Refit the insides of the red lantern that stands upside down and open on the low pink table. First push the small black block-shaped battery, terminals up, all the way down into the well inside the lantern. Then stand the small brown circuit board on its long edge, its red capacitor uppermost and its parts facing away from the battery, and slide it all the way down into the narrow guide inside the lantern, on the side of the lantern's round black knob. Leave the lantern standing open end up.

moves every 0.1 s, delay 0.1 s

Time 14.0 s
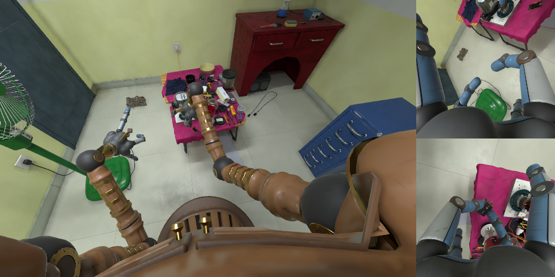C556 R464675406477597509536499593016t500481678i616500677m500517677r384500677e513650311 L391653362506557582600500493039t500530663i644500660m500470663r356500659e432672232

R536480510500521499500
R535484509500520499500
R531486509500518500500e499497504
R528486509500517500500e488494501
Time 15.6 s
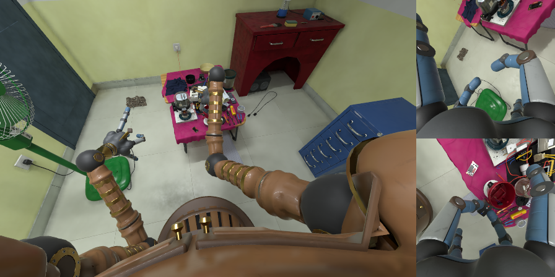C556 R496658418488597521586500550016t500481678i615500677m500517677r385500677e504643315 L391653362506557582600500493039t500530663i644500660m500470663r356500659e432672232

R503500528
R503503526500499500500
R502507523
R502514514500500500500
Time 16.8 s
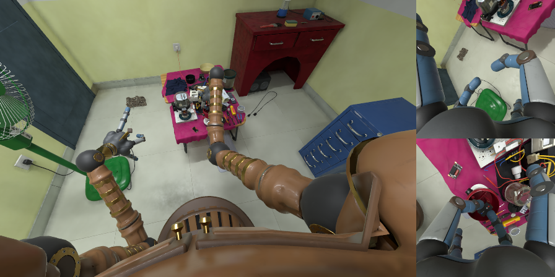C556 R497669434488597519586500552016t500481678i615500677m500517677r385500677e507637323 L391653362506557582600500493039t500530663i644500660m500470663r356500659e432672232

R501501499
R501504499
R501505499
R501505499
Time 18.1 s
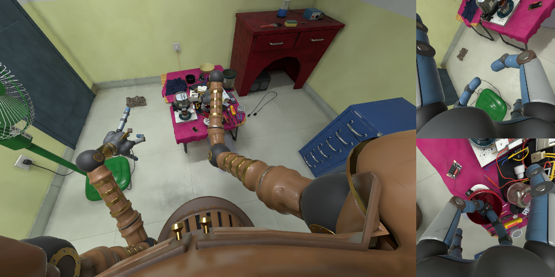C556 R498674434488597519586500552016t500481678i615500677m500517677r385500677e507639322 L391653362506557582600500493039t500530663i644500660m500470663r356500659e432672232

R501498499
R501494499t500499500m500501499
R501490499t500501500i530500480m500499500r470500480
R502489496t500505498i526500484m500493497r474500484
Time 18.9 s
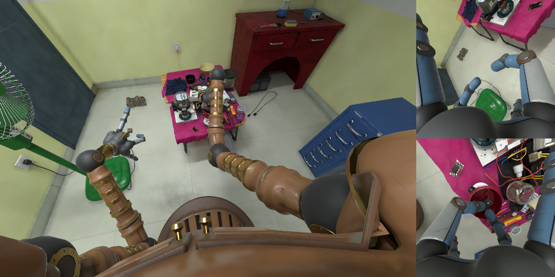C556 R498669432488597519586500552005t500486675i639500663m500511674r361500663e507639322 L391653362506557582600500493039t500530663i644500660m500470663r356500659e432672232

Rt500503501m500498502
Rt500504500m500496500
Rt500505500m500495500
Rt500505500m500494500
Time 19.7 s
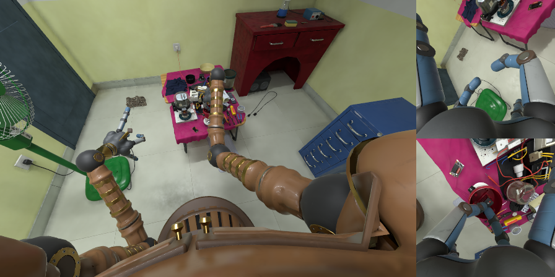C556 R499670432488597519586500552000t500492679i646500657m500509680r354500657e507639322 L391653362506557582600500493039t500530663i644500660m500470663r356500659e432672232

R501505500t500512492i492500506m500480488r507500506
R501505499t500513493i492500506m500481488r508500506
R500505499i492500506r508500506
R500505499t500512493i492500505r508500506
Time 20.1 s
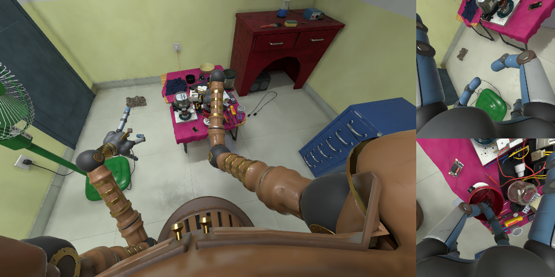C556 R499672432488597519586500552000t500492678i639500663m500506678r361500663e508640321 L391653362506557582600500493039t500530663i644500660m500470663r356500659e432672232

R501505499i492500505r508500505
R501499499i492500505r508500505
Ri494500504r508500505
Ri494500504r508500505
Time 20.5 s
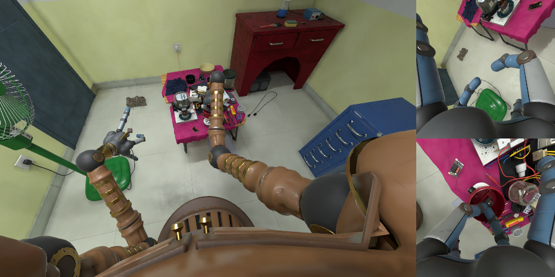C556 R499673432488597519586500552000t500493679i630500669m500507679r371500670e508640321 L391653362506557582600500493039t500530663i644500660m500470663r356500659e432672232

R500499500i494500504r509500505
Ri494500504r508500504
Ri493500504
Ri493500503r504500502 L501499500
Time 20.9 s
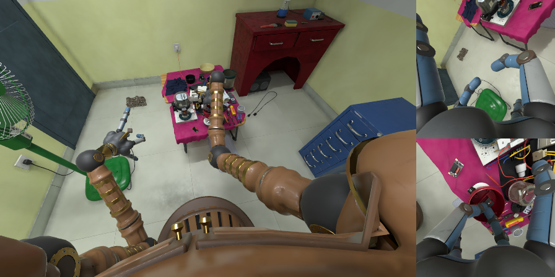C556 R499673432488597519586500552000t500493679i622500674m500507679r381500675e508640321 L391653362506557582600500493039t500530663i644500660m500470663r356500659e432672232

R502487498i495500502 L514503508498502501500
R505469496 L533509519495504501500
R511463490t500509494i504500498m500485491r496500498 L544512525493505502500
R518467482t500500498i517500491m500497496r484500491 L546512526493505502500
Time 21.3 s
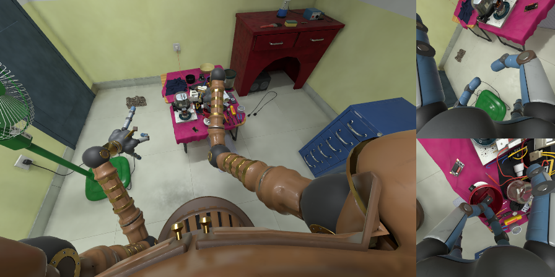C556 R499669432488597519585500552000t500493679i616500677m500507679r384500677e507639322 L395655365507559580600501491039t500529663i644500660m500470663r356500659e431672234

R519473480t500492500i521500487m500507499r476500486 L540511523494505502500
R517477484t500491500i522500486m500510500r479500486e482492497 L533508519495504502500
R516481486t500493501i516500488r486500489e461480496 L529507516496503501500
R510487487r495500496e466481496 L532509518495504501500
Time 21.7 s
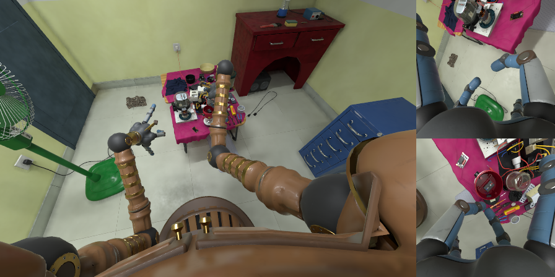C556 R506656425488597520586500552001t500488678i633500667m500509677r365500667e504638321 L414661376511567573599503483039t500529663i644500660m500470663r356500659e429671243

Ri503500497m500502501r492500493e484490499 L539511522494505501500
Ri503500497r493500494 L544511525494505501500
R501500500i503500497 L545512526493505502500
Rr497500497 L544513526493506502500
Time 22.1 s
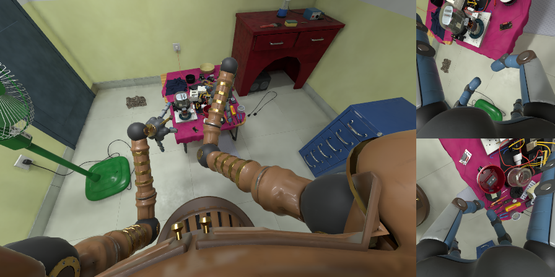C556 R510651421488597519586500552014t500483679i642500661m500517679r357500660e496634319 L433666386514574565597502476039t500529663i644500660m500470663r356500659e429670253

Ri503500497 L544515526493506502500
Ri503500497 L540520526493506502500
Ri503500497r497500497 L536527525492507502500
Ri506500494 L531533524491508502500
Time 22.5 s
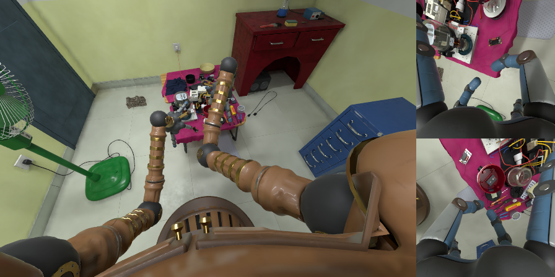C556 R510651421488597519586500552014t500483679i640500663m500517679r357500660e495633320 L452674398517582555594503467039t500529663i644500660m500470663r356500659e430666269

R500499499 L527537523491508502500
L519530517494505501500
L509513506498502500500
L502501500500501499500
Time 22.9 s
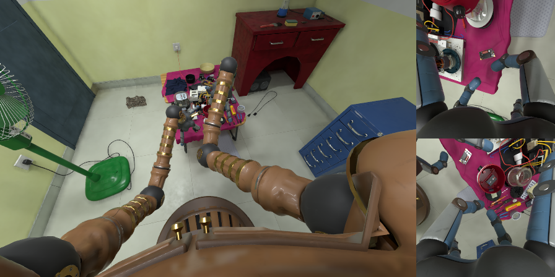C556 R510651421488597519586500552014t500483679i640500663m500517679r357500660e495633319 L464690407519589541591501457039t500529663i644500660m500470663r356500659e431661282

hold
hold
hold
hold
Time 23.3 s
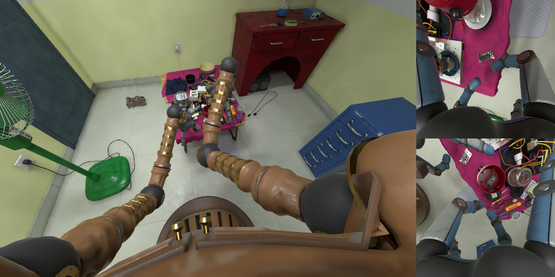C556 R510651421488597519586500552014t500483679i640500663m500517679r357500660e495633319 L465690408520589541590500457039t500529663i644500660m500470663r356500659e431660282

L499499500
hold
hold
hold
R501492496505485501500e496498498 L502507503
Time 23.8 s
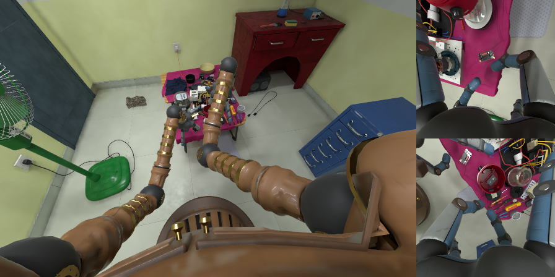C556 R510651421488597519586500552014t500483679i640500663m500517679r357500660e495633319 L464690408520589541590500457039t500529663i644500660m500470663r356500659e431660282

R502486493509470502500e489494496 L503516507
R502484493510467502500e482486498 L504519508
R502485494510468501500e476478502 L504518508500501500500
R502486494509469501500e473471505 L504517507
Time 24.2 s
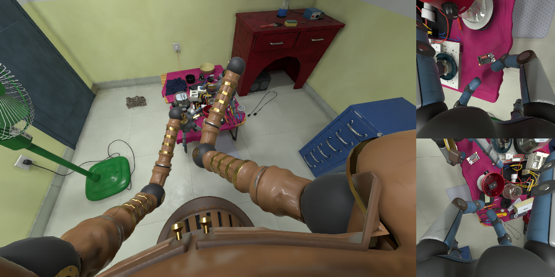C556 R510646419476594525557493582014t500483679i640500663m500517679r357500660e491631318 L466698411520589541590500456039t500529663i644500660m500470663r356500659e432660283

R502486494509470501500e473463509 L504516507
R502485494509471501500e474456512 L504516507
R502485494508471501500e477451515 L503516507
R502486494509470500500e482449517 L502512505
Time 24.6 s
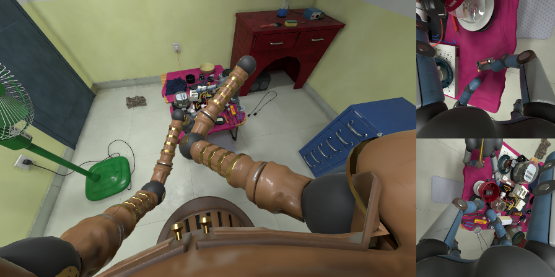C556 R510640416462589524514480597014t500483679i640500663m500517679r357500660e479615321 L468706414520589540590500456039t500529663i644500660m500470663r356500659e432659285

R501485494511470500500e486450516
R501484494512470500500e490451516
R502483494514470500500e495457515 L501499499
R503484494517471501500e497462512
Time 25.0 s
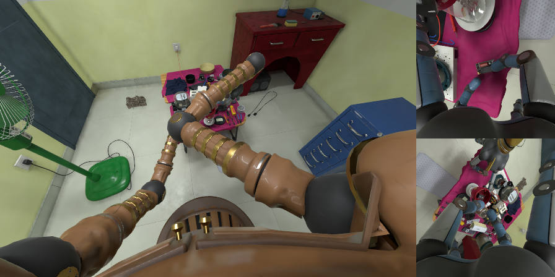C556 R510633413450584520470462587014t500483679i640500663m500517679r357500660e472594327 L468708415520589540590500456039t500529663i644500660m500470663r356500659e433658286

R503484493520472501500e498463510
R502484492522472501500e500462510
R502484493523473502500e502459511
R502484494523474502500e507456514
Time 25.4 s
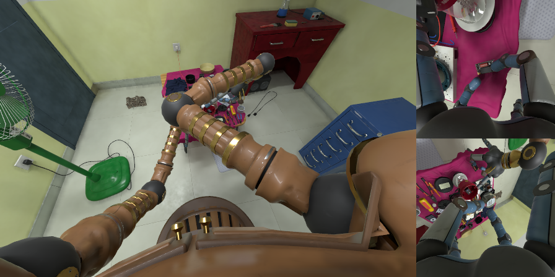C556 R511627411439576522440437550014t500483679i640500663m500517679r357500660e470577332 L468708416520589540590500456039t500529663i644500660m500470663r356500659e433658286

R502484494523473502500e512453516
R502484493523473502500e518452517
R503484493523473502500e520454516
R503484494524472502500e524457516
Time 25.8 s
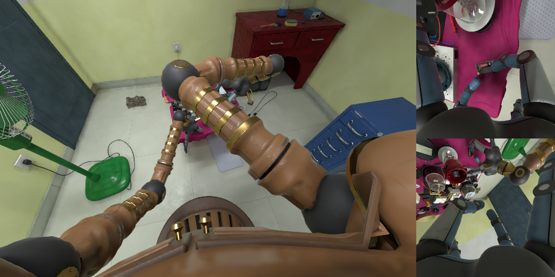C556 R511619408427565521433426497014t500483679i640500663m500517679r357500660e475555338 L468708416520589540590500456039t500529663i644500660m500470663r356500659e433658286

R502486495519477501500e522466513
R501493497509489500500e511485506
R500497499502497500500
hold
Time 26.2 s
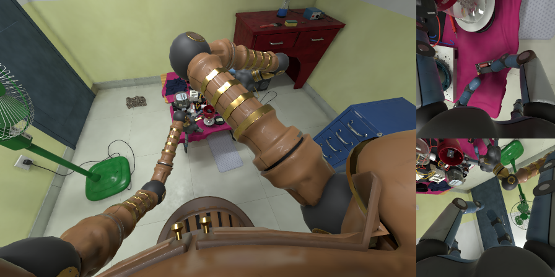C556 R512615406421560515440429463014t500483679i640500663m500517679r357500660e483541343 L468708415520589540590500456039t500529663i644500660m500470663r356500659e432658286

R500499499
hold
hold
R499500498
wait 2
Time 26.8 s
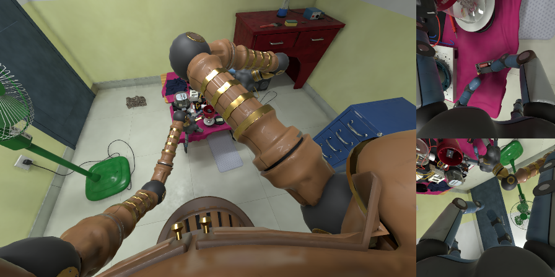C556 R512615406421560515440429463014t500483679i640500663m500517679r357500660e483541343 L468708415520589540590500456039t500529663i644500660m500470663r356500659e433658286

hold
L501502501500499500500t500503500m500497500
L502505502500498500500
L503506502m500498500
L502505502501499500500
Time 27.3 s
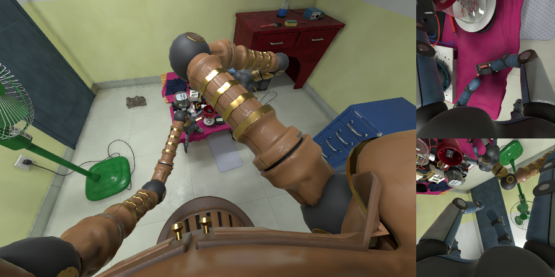C556 R511615406421560515440429463014t500483679i640500663m500517679r357500660e483541343 L469709416520589541590500457043t500532663i644500660m500468663r356500659e433658286

L501505503
L501505502
hold
hold
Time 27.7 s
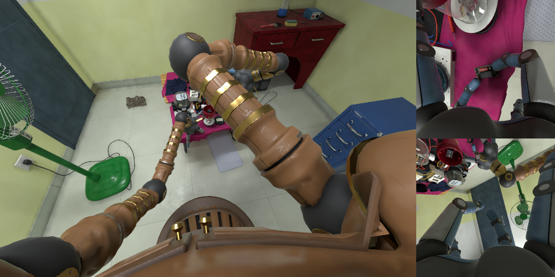C556 R511615406421560515440429463014t500483679i640500663m500517679r357500660e483541343 L469712417519589541591500458045t500532663i644500660m500468663r356500659e433658287

L500499500t500496500i502500498m500503500
Lt500491500m500508500
Lt500494500m500506500
Lt500497498i502500498m500504498r500500499
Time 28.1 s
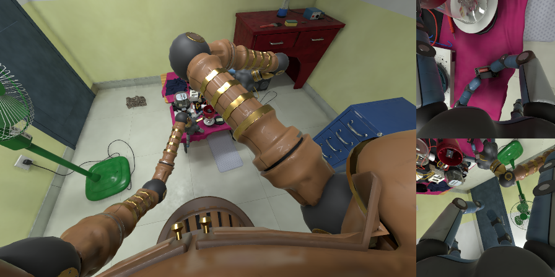C556 R511615406421560515440429463014t500483679i640500663m500517679r357500660e483541343 L469712418519589541591500458038t500528663i643500660m500471663r356500659e433658287

Lt500498500i503500497m500502500r498500498
Lt500496500m500505500
Lm500504501
Lt500496500m500505500
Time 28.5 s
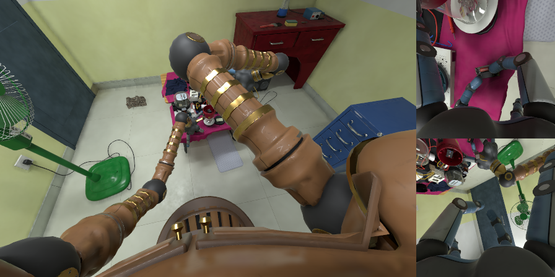C556 R511615406421560515440429463014t500483679i640500663m500517679r357500660e483541343 L469712418519589541591500458027t500523663i642500661m500476663r357500660e433658287

Lt500499499i503500497m500502498r498500498
Lt500497497i500500499m500505495r501500501
Lt500496496i496500503m499506494r506500505
Lt500495496i494500505m499508495r508500506
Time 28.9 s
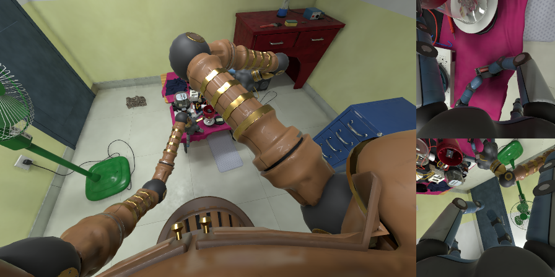C556 R511615406421560515440429463014t500483679i640500663m500517679r357500660e483541343 L469712418519589541591500458023t500521662i639500664m500478661r358500661e433658287

L500499499t500496498i495500504m500506497r509500507
Li496500503r508500506
Lt500498500m501503499r508500505
L500500499500499500500t500500501i499500500m501501500r501500501
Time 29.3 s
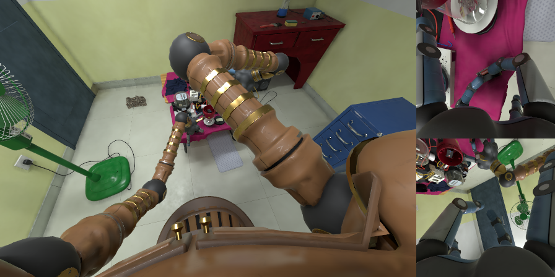C556 R511615406421560515440429463014t500483679i640500663m500517679r357500660e483541343 L469712417519589541591500458021t500520661i632500669m499479661r368500669e433658287

L498500498500495500500i502500498r497500498
L497500496500491500500t500499500m501502499r499500499
L497500495500490500500t500499499m500503498r499500499
L497500495500490501500t500498499i504500497m500504498r501500500
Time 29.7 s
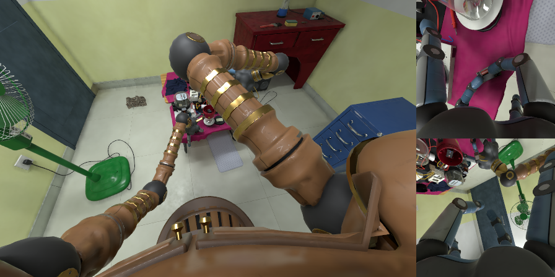C556 R511615406421560515440429463014t500483679i640500663m500517679r357500660e483541343 L468712417516589543594500467021t500520662i628500672m500479661r369500670e434659285

L496499495500490501500i503500498m500505497r505500503
L496499495500490500500i503500498m500504498r505500503
L498500497500494500500t500499499i502500499m500501499r500500501
Lt500501500i501500499m500499500r496500498
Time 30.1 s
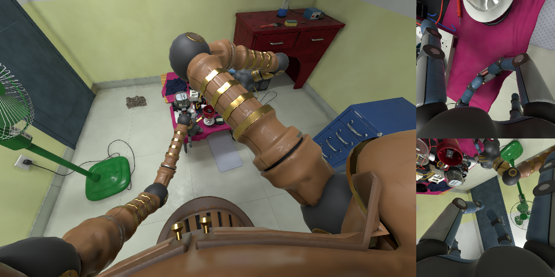C556 R511615406421560515440429463014t500483679i640500663m500517679r357500660e483541343 L467712415509589545598500481020t500520662i627500672m500480661r373500672e435660283

L500500499t500502500m500498500
Lt500503500m500497500r499500499
Lt500504500m500496500
Lt500507501i505500497m500493501r497500497
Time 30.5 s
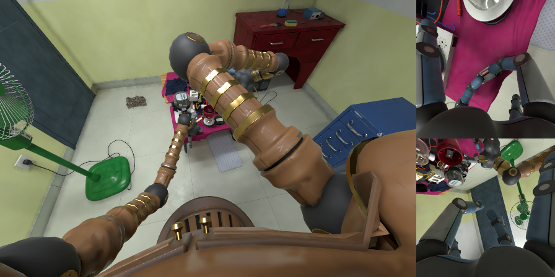C556 R511615406421560515440429463014t500483679i640500663m500517679r357500660e483541343 L467712415509589544598500481024t500522661i628500672m500478661r369500670e435660283

Lt500508501i511500493m500493501r491500493
Li513500490m500494501r488500491
Lt500503501i511500491r490500492
Li509500493m500498501r493500495
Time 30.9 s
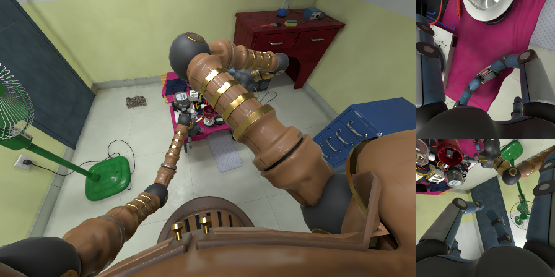C556 R511615406421560515440429463014t500483679i640500663m500517679r357500660e483541343 L467712415509589544598500481040t500530662i637500665m500471662r359500662e435660283

Li508500493
Lr498500498
hold
Lr498500498
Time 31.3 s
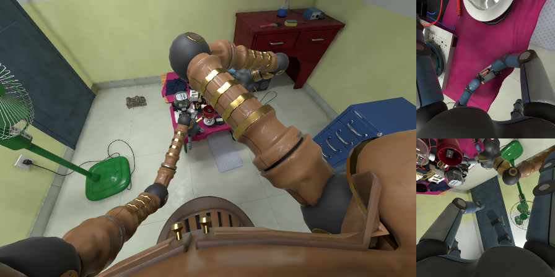C556 R511615406421560515440429463014t500483679i640500663m500517679r357500660e483541343 L467712415509589544598500481042t500531663i645500658m500469663r356500660e435660283

Lr496500496
L500499497503501499500
L500498495505503499500
L499498494506504499500
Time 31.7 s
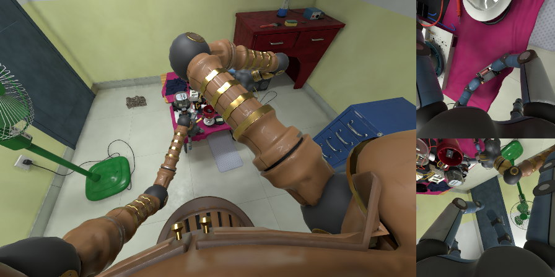C556 R511615406421560515440429463014t500483679i640500663m500517679r357500660e483541343 L467712414510588547598500480042t500531663i646500658m500469663r357500660e435661281

L499500494506505499500
L500501494506505498500
L500501494506504498500
hold
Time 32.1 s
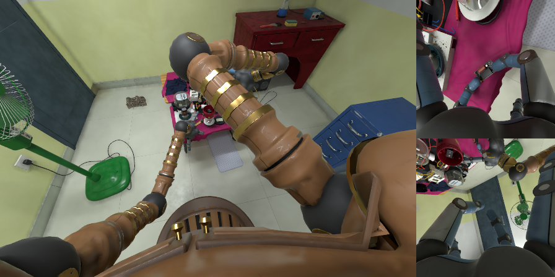C556 R511615406421560515440429463014t500483679i640500663m500517679r357500660e483541343 L467712412515583553596500473042t500531663i646500658m500469663r357500660e434664274

Lr495500496
hold
L500499499t500497500m500503500r498500498
Lt500491500m500508500
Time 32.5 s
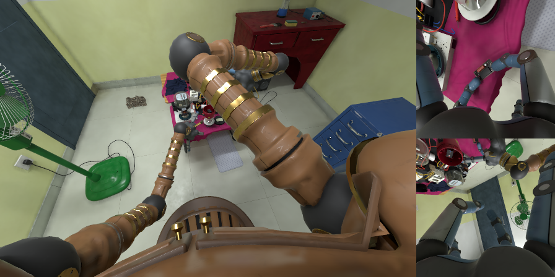C556 R511615406421560515440429463014t500483679i640500663m500517679r357500660e483542343 L467712411516582555596500472041t500531663i646500658m500469663r354500657e434665271

Lt500499499m500502499
Lt500497498i497500503m500505497r504500503
Lt500496500i500500499m500504500r500500499
Lt500496501r499500499
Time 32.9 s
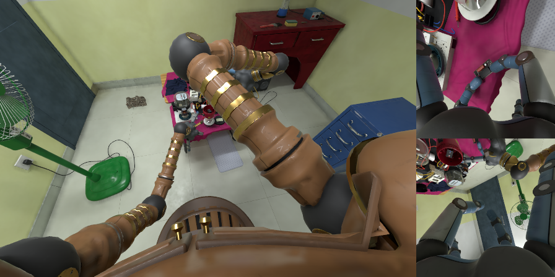C556 R511615406421560515440429463014t500483679i640500663m500517679r357500660e483542343 L467712411516582555596500472031t500526662i645500658m500475661r356500659e434665271

Lt500496501i501500499m500503501
Lt500499499m500501499
Lt500497498i502500498m500504497r504500503
Li497500502m500505497r507500506
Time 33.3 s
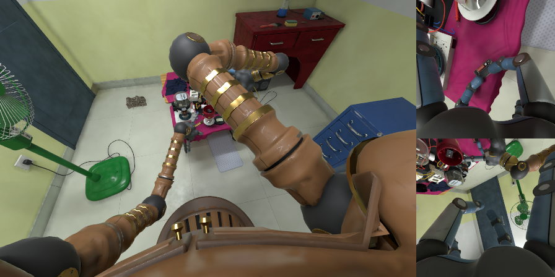C556 R511615406421560515440429463014t500483679i640500663m500517679r357500660e483542343 L467712411516582555596500472024t500522662i643500660m500478662r354500657e434665271

Lt500499500i495500504m500503499r508500506
Lt500499499i497500503r507500505
Lr507500505
Lt500498499i501500499
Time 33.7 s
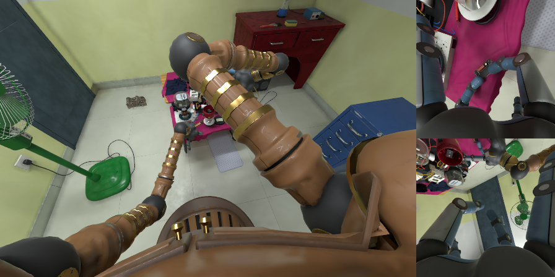C556 R511615406421560515440429463014t500483679i640500663m500517679r357500660e483542343 L467712411516582555596500472023t500522662i635500667m500478662r362500664e434665271

Lr504500503
Li498500501m500503498r505500503
Li496500502r505500504
Li495500503r505500503
